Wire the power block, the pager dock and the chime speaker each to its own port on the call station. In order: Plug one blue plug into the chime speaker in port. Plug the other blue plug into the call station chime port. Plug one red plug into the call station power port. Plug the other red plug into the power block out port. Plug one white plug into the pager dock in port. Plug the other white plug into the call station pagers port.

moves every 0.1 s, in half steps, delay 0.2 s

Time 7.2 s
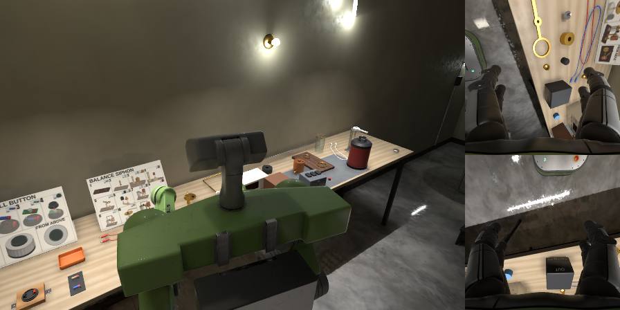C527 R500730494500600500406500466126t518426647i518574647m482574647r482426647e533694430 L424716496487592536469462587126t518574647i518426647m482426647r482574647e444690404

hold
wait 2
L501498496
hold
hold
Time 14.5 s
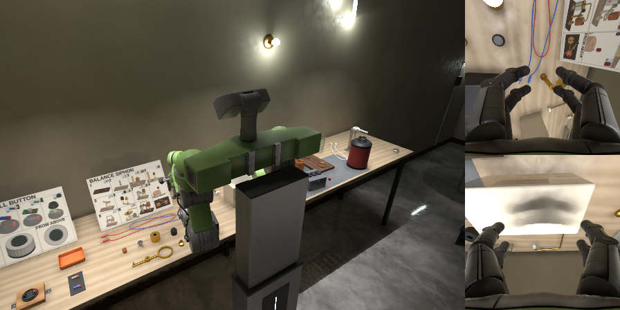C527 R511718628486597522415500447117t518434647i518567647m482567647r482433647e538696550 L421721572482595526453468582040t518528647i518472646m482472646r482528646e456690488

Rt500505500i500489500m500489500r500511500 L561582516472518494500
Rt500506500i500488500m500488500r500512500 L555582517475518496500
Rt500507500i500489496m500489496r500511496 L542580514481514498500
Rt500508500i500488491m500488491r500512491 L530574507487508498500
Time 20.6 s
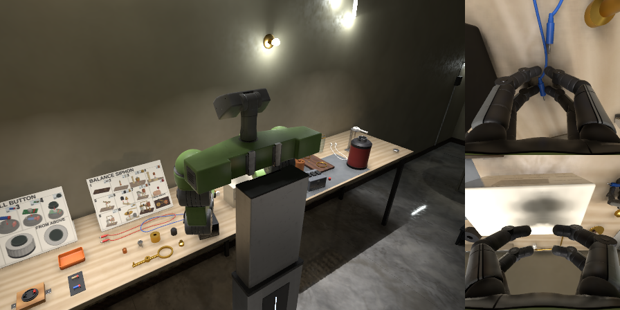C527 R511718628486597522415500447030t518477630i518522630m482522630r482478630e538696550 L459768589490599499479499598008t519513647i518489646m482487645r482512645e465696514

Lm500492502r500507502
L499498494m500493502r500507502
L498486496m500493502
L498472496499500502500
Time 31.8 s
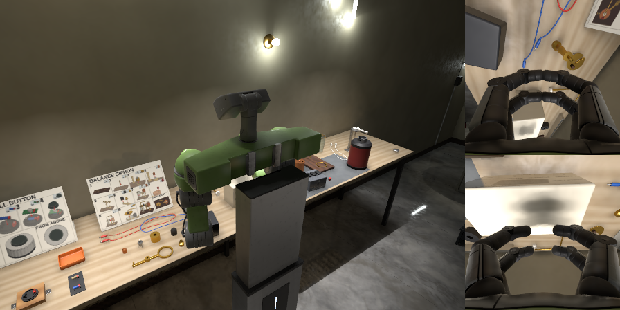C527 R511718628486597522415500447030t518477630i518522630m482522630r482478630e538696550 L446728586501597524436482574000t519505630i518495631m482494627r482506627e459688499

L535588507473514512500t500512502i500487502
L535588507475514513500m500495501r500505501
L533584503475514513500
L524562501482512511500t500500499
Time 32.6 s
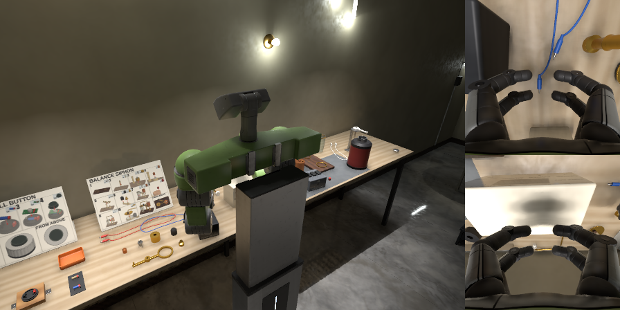C527 R511718628486597522415500447030t518477630i518522630m482522630r482478630e538696550 L457758588486599492451500587030t519523631i518477631m482477631r482523631e465691516

L500498497500500500500
hold
hold
L502522494t500497500i500503500m500503500r500497500e501500498
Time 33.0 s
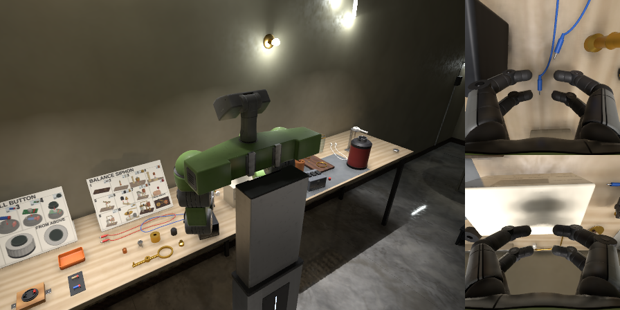C527 R511718628486597522415500447030t518477630i518522630m482522630r482478630e538696550 L457759588486599493452500588029t519523631i518477631m482477631r482523631e465693516

L503544490t500497499i500503499m500503499r500497499
L504552488t500494497i500508496m500508496r500492496
L503546492t500500499i500501499m500502499r500498499
L501536496t500498499i500505499m500505498r500495498
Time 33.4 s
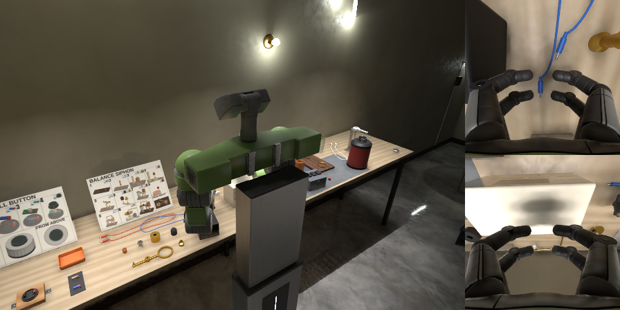C527 R511718628486597522415500447030t518477630i518522630m482522630r482478630e538696550 L457763588486599492452500588025t519521631i518479630m482479631r482521631e465694516

L498526496t500501501i500498502m500498502r500502502
L500514497t500501501i500498502
hold
L501502496m500497502r500503502
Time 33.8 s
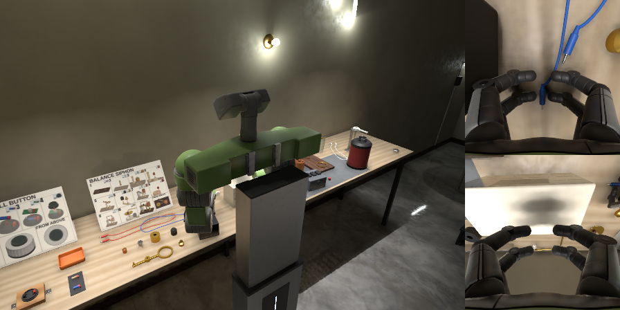C527 R511718628486597522415500447030t518477630i518522630m482522630r482478630e538696550 L458772587486599492452500588019t519518629i518484629m482483629r482517629e465697516

Lr500504502
Lt500496500i500503500m500500502r500500502
Lt500494500i500505500m500503501r500497501
Li500505500
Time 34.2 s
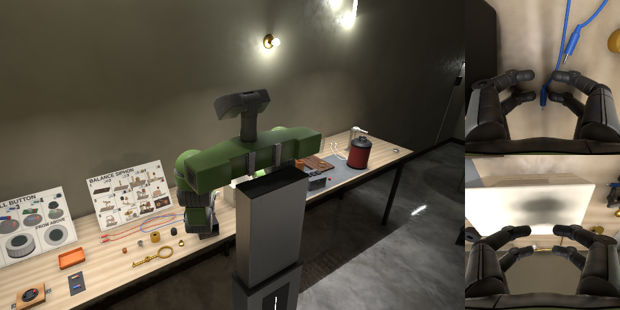C527 R511718628486597522415500447030t518477630i518522630m482522630r482478630e538696550 L458772587486599493452500588023t519520630i518481630m482483629r482517629e465697515

Lt500496500i500505500m500504501r500496501
Li500505500m500504501r500496501
Lt500497500i500505500
Lt500497500i500505500m500504501r500496501
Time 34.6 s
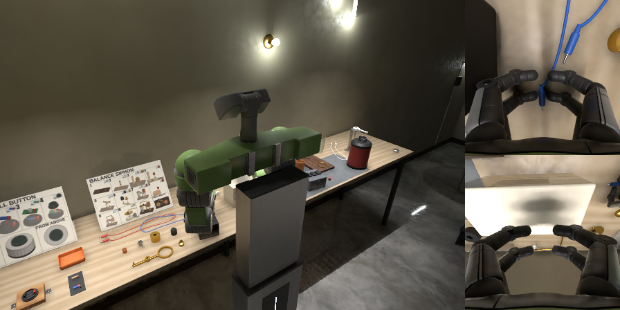C527 R511718628486597522415500447030t518477630i518522630m482522630r482478630e538696550 L458772587486599493452500588011t519514630i518486631m482486629r482514629e465697515

Lt500497500i500505500m500499501r500501501
Lt500496500i500505500
Lt500496500i500505500
Lt500496500i500505500
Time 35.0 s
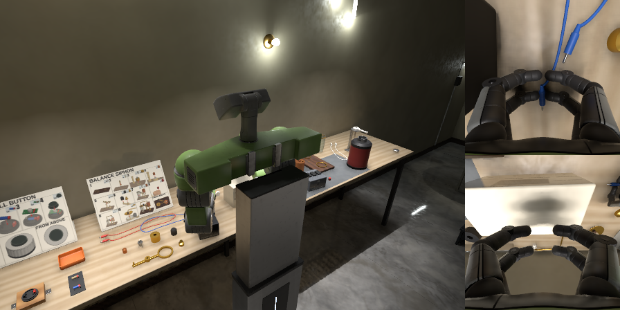C527 R511718628486597522415500447030t518477630i518522630m482522630r482478630e538696550 L458772587486599493452499588001t519510630i518493631m482488630r482512630e465697515

Lt500501500i500501499m500500501r500500501
L499500494t500497497i500506495m500505498r500495498
L499492494t500491494i500514490m500513494r500487494
L500480497t500487490i500520485m500519488r500481488
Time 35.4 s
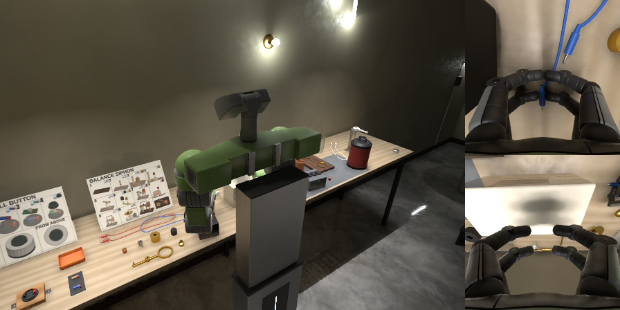C527 R511718628486597522415500447030t518477630i518522630m482522630r482478630e538696550 L458772587486599493452500588000t519508631i518495631m482488629r482512629e465697515

L500456500t500487491i500520485m500519488r500481488
L498438499
L498434499i500519486
L498442499
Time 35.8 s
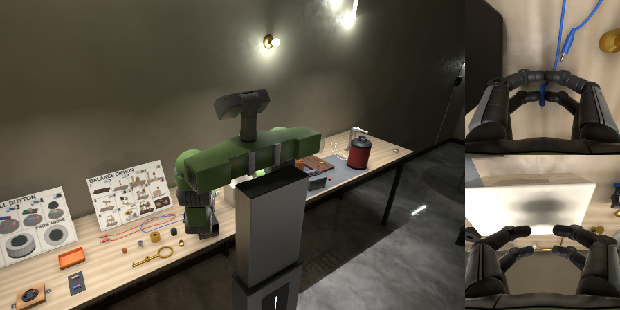C527 R511718628486597522415500447030t518477630i518522630m482522630r482478630e538696550 L458766587486599493452499588000t519506629i518497630m482490629r482510629e465696515

L498466499
hold
L500498497
hold
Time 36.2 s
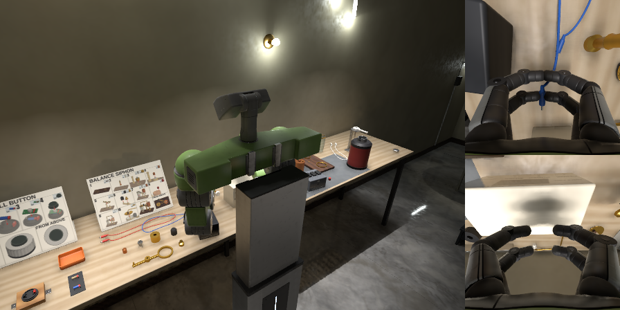C527 R511718628486597522415500447030t518477630i518522630m482522630r482478630e538696550 L458756587486599493452500588000t519506630i518497630m482490629r482510629e465691515

L500496497501498498500
L495486496505496496500
L488470499509492494500
L477444498518484489500
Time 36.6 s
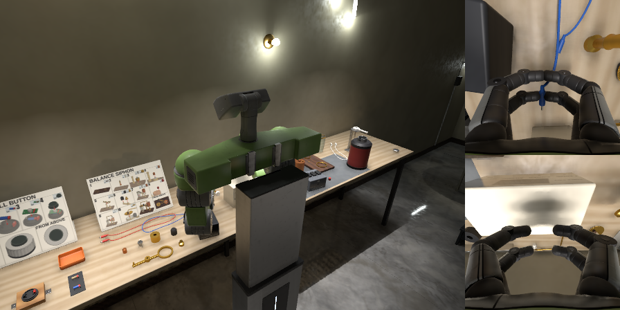C527 R511718628486597522415500447030t518477630i518522630m482522630r482478630e538696550 L458756587487599493451499587000t519506630i518497630m482490629r482510629e465691515

L467420497526478485500
L460402497532474481500
L456390499537470478500
L451386495538470476500
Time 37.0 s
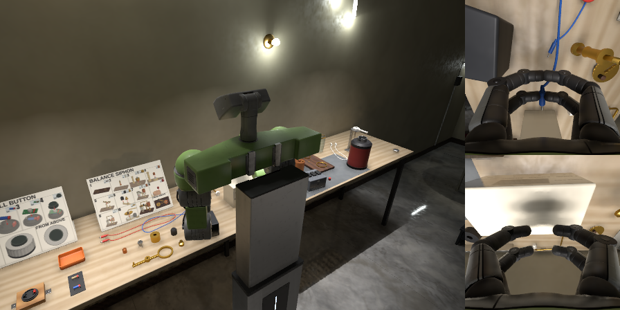C527 R511718628486597522415500447030t518477630i518522630m482522630r482478630e538696550 L453743588495600508440491580000t519506630i518497630m482490629r482510629e462690508

L443388492538474473500
L436394489536476469500
L431400488537478468500
L431400488539478469500
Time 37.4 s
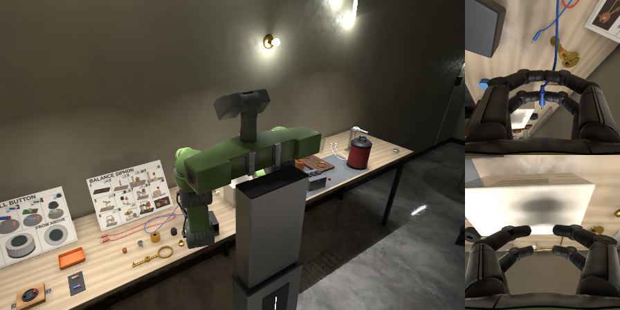C527 R511718628486597522415500447030t518477630i518522630m482522630r482478630e538696550 L442719588509593536423484562000t519506630i518497630m482490629r482510629e456687497

L432398487540478470500
L434398485541478473500
L435398483541480473500
L439394484540482477500
